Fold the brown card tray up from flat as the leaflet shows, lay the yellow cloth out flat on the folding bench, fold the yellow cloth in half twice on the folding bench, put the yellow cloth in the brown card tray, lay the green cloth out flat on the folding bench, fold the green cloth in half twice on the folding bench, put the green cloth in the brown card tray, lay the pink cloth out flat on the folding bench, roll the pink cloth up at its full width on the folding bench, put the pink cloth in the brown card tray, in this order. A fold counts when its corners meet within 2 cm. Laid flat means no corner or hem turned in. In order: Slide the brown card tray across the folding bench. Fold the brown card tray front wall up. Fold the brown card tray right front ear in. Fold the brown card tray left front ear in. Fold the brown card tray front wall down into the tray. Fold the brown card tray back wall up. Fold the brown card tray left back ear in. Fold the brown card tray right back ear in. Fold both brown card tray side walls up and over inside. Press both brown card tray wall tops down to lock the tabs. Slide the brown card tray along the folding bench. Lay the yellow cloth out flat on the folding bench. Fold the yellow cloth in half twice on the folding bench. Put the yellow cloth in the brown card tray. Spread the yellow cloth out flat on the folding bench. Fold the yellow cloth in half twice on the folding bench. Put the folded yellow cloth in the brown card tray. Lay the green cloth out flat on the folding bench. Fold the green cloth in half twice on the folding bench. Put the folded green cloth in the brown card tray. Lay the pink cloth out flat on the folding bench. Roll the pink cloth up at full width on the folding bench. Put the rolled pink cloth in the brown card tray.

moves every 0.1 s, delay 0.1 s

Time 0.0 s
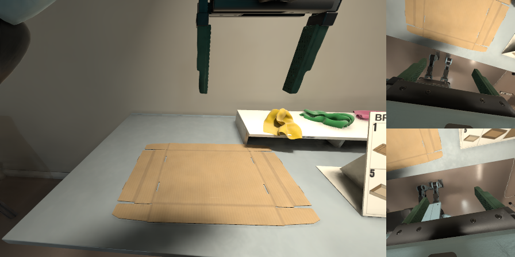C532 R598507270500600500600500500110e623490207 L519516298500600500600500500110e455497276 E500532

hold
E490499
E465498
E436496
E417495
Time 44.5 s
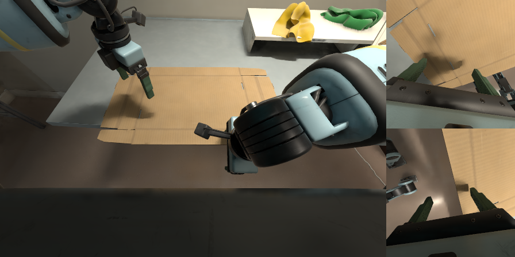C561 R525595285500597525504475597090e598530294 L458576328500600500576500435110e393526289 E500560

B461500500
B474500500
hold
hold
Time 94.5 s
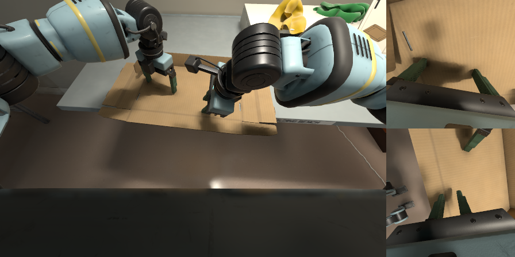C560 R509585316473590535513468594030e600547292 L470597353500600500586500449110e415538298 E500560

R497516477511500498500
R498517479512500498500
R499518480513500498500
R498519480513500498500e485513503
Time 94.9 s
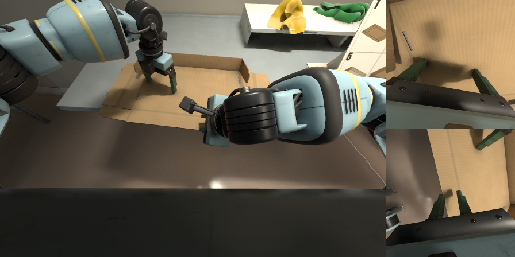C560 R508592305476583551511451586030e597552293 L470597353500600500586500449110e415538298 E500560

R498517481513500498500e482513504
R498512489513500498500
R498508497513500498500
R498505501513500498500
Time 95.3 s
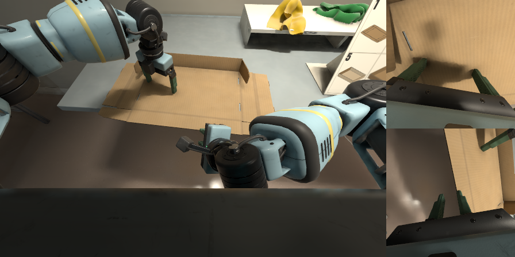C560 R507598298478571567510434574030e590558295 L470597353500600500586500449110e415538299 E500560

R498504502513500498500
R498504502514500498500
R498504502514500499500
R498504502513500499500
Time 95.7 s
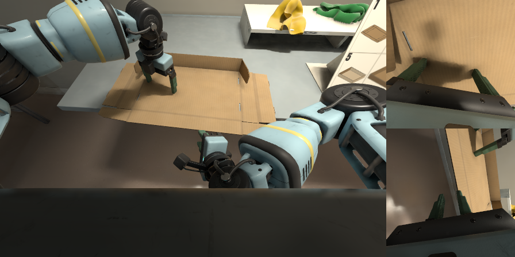C560 R506600299479556580508419559030e583562296 L470597353500600500586500449110e415538298 E500560

R498504502513500498500e483503502
R499502503514500498500e484505501
R499499504515500498500e497523492
R500499504515500498500e509542481
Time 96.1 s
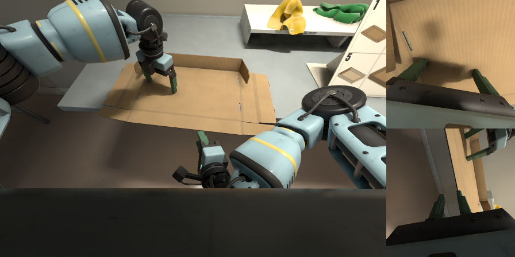C560 R505601299480538590505408540030e577564296 L470597353500600500586500449110e415538298 E500560

R502498503515500498500e510538481
R502497502516500497500e505526486
R500496503516500497500e501517490
R500496503516500498500e500512492
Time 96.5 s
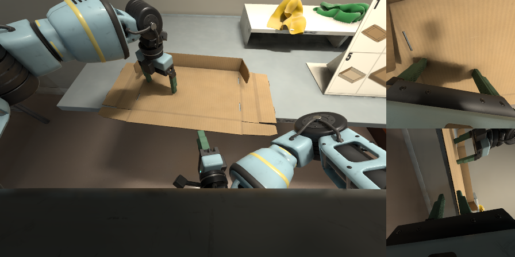C560 R506599300481517597502402517030e580579289 L470597353500600500586500449110e415538298 E500560

R500497502515500499500e499509494
R499499501509500499500e499505497
hold
R500500501
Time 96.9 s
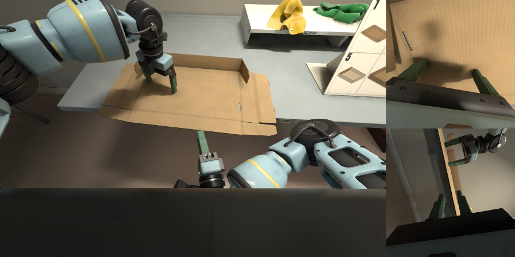C560 R505598301482500598500400500030e580583287 L470597353500600500586500449110e415538298 E500560

hold
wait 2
R501501510e508501497
R502501519e516503494
R503501521e518504492
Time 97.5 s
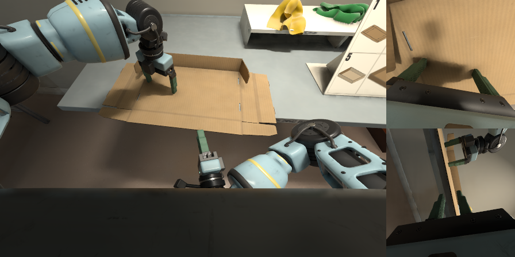C560 R506598302482500598500400500030e581583286 L470598353500600500586500449110e415538298 E500560

R503500521e517504492
R503500521e516504491
R503501519e513504492
R502501512e508502495
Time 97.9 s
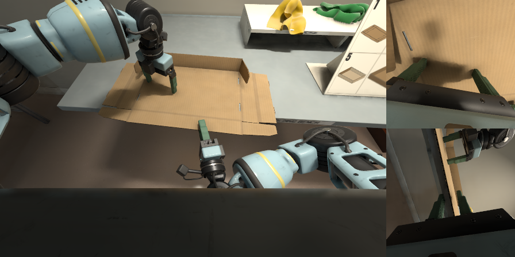C560 R507598311482500598500400500030e588585283 L470597353500600500586500449110e415538298 E500560

hold
hold
hold
hold
R500501501500500500470
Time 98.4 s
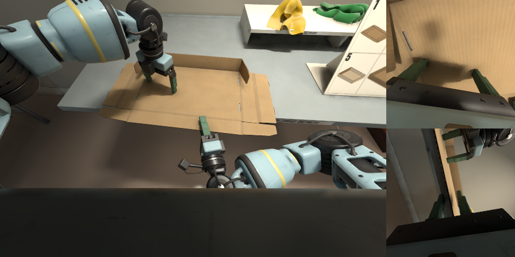C560 R507598314482500598500400500030e590586281 L470598353500600500586500449110e415538298 E500560

hold
hold
hold
hold
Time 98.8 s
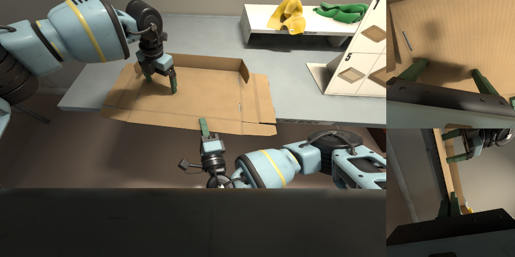C560 R507598314482500598500400500003e590586282 L470598353500600500586500449110e415538299 E500560

hold
R500501502496500500500
R500501501491500501500
R500501501488500502500
R500501502487500502500
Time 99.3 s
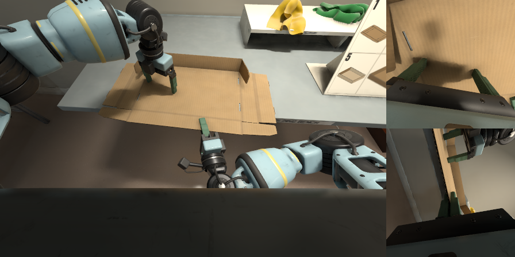C560 R507598314482505598501400506002e591585281 L470598353500600500586500449110e415538299 E500560

R500500502484500502500
R500500503482500502500e503493504
R500500503481500502500e502492505
R500500503481500502500e502492504
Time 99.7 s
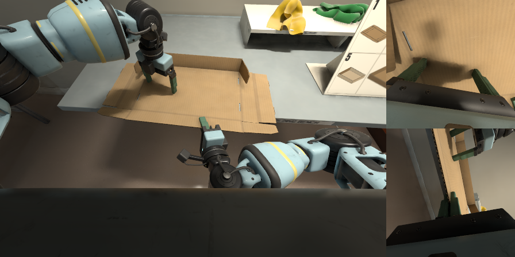C560 R507597314481526595504404528002e592583282 L470598353500600500586500449110e415538299 E500560

R499499503481500502500e501493504
R499498503481500503500e500493504
R499498503481500503500e500493505
R499498503481500502500e500492504
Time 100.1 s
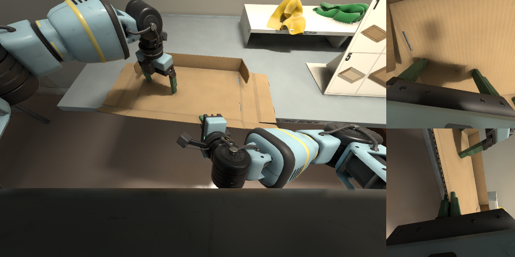C560 R507596315480551584507415553002e593580284 L469597353500600500586500450110e415538299 E500560

R499498503481500502500e500493504
R499498503481500502500e500493504
R500498503481501502500
R500498503482501502500
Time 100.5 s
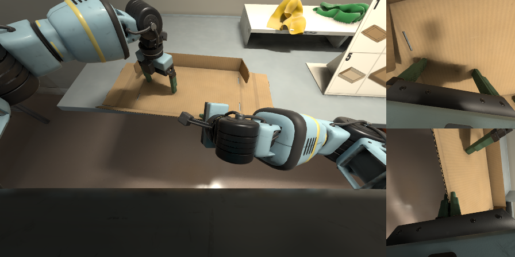C560 R507595315477571566509434574002e594577285 L469597353500600500586500450110e415538298 E500560

R500499503482501502500
R500499503481500502500
R500499503481500502500
R500500503482501502500
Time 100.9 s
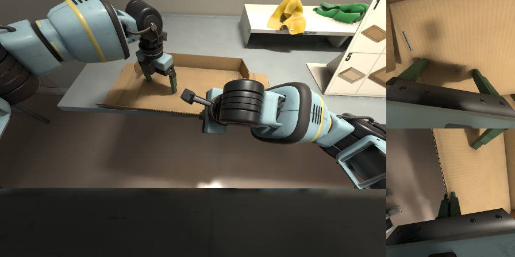C560 R508595316474586544511457590002e593576286 L470598353500600500586500450110e415538298 E500560

R500500504482501502500
R500500504482500502500
R500500503484500502500
R500500503486500502500
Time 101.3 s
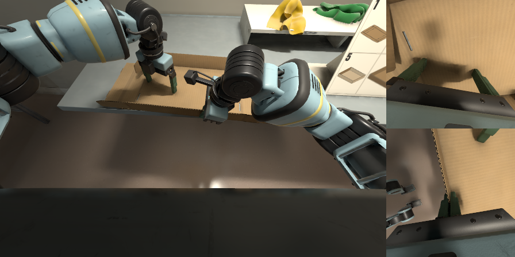C560 R508595317471594520512483598002e592575288 L470598353500600500586500450110e415538298 E500560

R500500502491500501500
hold
hold
R500499503499501494514e493490508
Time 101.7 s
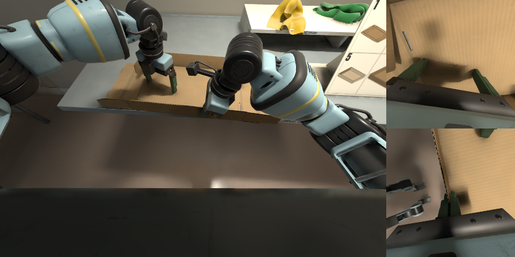C560 R508595317470595508513496599002e590575288 L470597353500600500586500450110e415538298 E500560

R501497505499501488518e488478514
R500496506498501486500e486471516
R500496506498501486509e485469516
R501496506499501486500e485470514
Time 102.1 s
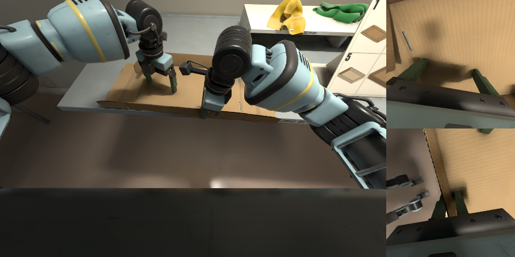C560 R508594318483598506513496599021e586567293 L469598353500600501587500450110e415538298 E500560

R501495507499501487524e485470512
R501492512e491472509
R501490514500500498535e498475505
R502489516e500476504
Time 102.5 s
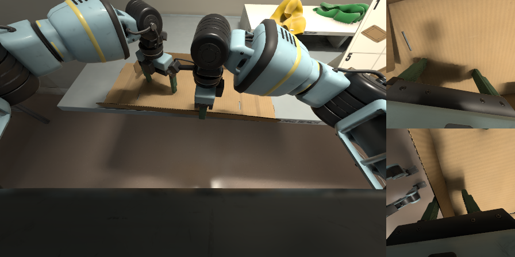C560 R508592321499600505513495599056e581554298 L470597353500600501587500450110e415538298 E500560

R502490517e500477503
R502493515e499486502
R502495514
R501500514
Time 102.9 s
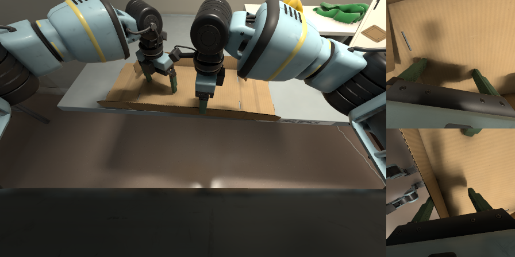C560 R509588327500600505512495599081e581546299 L470597353500600501587500450110e415538298 E500560

R501502514
R501505514
R501508514
R501510513
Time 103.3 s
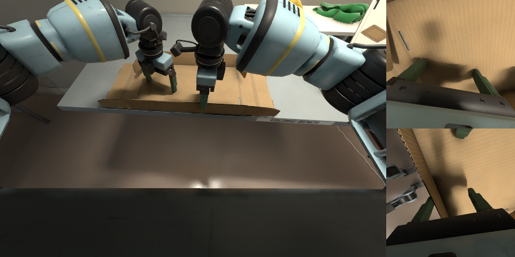C560 R509588331500600504512496599081e580546299 L469597353500600501587500450109e415538298 E500560

R502512513
R501513510501501499500
R502512507
R502513506
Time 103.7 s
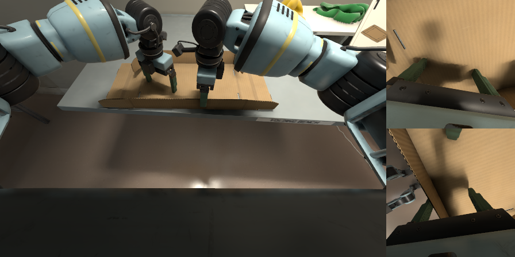C560 R510591335499600504512496599082e578547300 L469597353500600501587500450110e415538299 E500560

R501507505
hold
hold
R501503497501498501475
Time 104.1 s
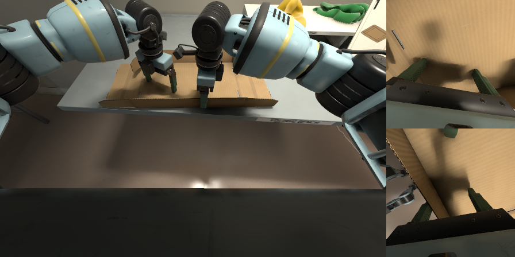C560 R510593336500600504513496599081e578548299 L469597353500600501587500450110e415538298 E500560

R502504491500495502460
R504504490500495501460
R504503490500495501460
R502502489499494502464
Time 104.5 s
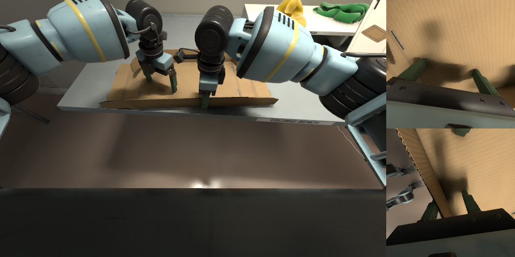C560 R510594332498600505507496600045e582549298 L470597353500600501587500450110e415538298 E500560

R501501489499494502500
R502501494
hold
R502501499499500500500
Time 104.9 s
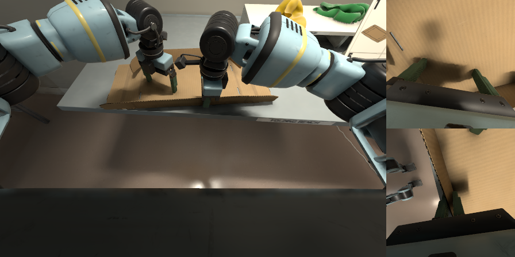C560 R511594328495600504499496600011e585550297 L470597353500600501587500450110e415538298 E500560

R502501499499500500494
R502501499499500500494
R502502498497501499500
R501502499491501499500
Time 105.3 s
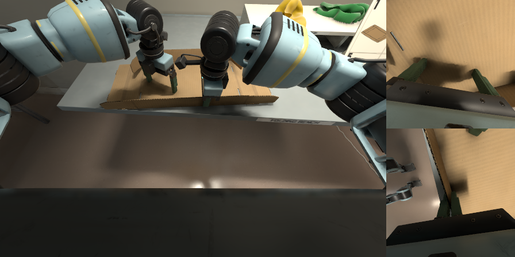C560 R511594328494600505499495600005e585550297 L470597353500600500586500450110e415538298 E500560

R501502500485500500500
R501502500482500500490
R501502500482501500500e485499503
R501503500482501499500e484499503
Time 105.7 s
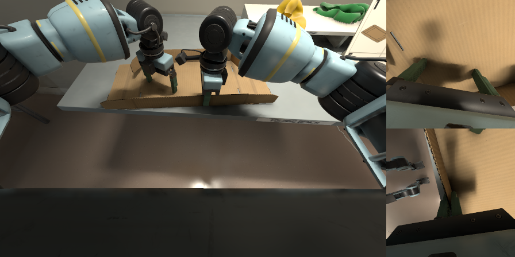C560 R511594329495599489499511599006e581551298 L470597353500600500586500450110e415538298 E500560

R501503500481501499500e482497504
R501503500481501499500e481494504
R502503500482501499500e480493503
R502504499483501499500e479495502
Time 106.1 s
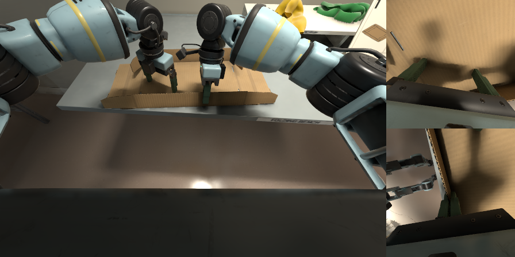C560 R511593329495594465498535594003e573548300 L470597352500600500586500449110e415537298 E500560

R502504500484502499500e477499501
R502504499485501499500e476501500
R502503499487501499500e478500500
R502503499491501499500e487501499
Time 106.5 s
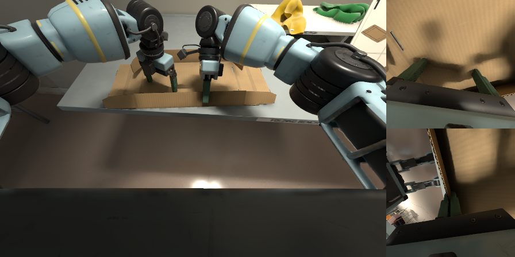C560 R511594330495584446498554584003e563546301 L470597353500600500586500449110e415538298 E500560

Re496502499
hold
hold
R502502497505501499500 L498509501
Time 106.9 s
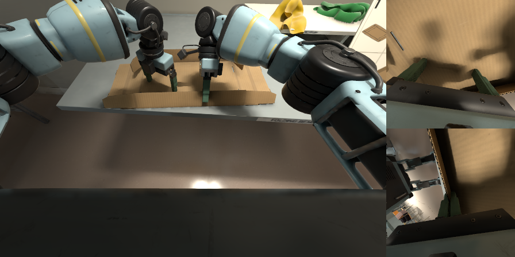C560 R510594330495581441498559581002e559545301 L470597352500600500586500449110e415537298 E500560

R502501496511501499500
R502501496514501500500 L498510502
R502502497515501499500
R502502497516501499500 L498511502
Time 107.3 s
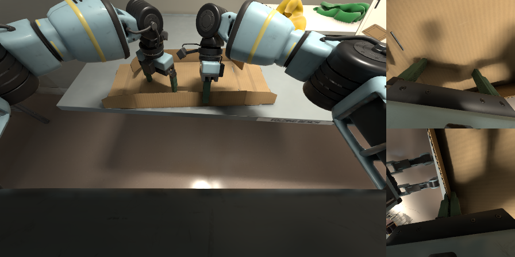C560 R510594330495591459498541591002e569543301 L470597353500600500586500449110e415538299 E500560

R502501497515501499518 L498512502
R502499503512501498500
R502496509509501498537e503489500
R500493513508500498500
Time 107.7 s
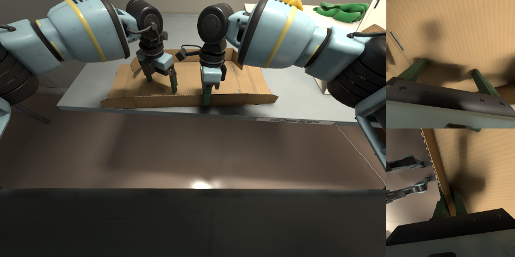C560 R511593330495598481499519598025e578541300 L470597353500600500586500449110e415538299 E500560

R499492513508500498528
R499492513509500498500
R500493513510500498525
R500492513510500498500
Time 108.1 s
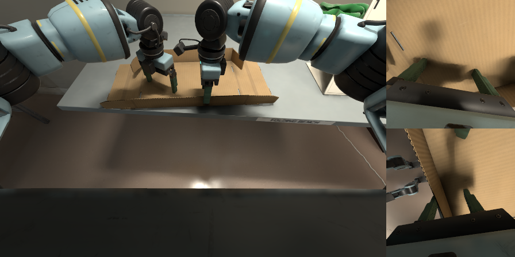C560 R511590335498600495499505600068e579536300 L470597353500600500586500449110e415538299 E500560

R500493513508500499500
R499497514505500499500
R500501513
R500505513
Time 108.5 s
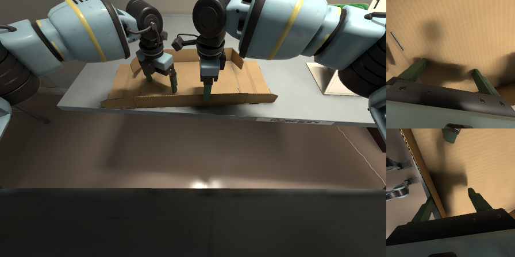C560 R511587340500600505499495600081e578534300 L470597353500600501586500450110e415538299 E500560

R500508514
R500511514
R501512512
R501511508
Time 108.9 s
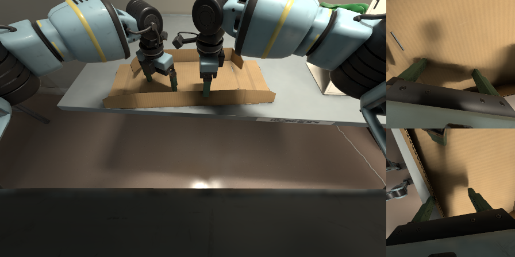C560 R511589345500600504499496600081e575535301 L470597353500600501586500450110e415538299 E500560

hold
hold
hold
R502508506
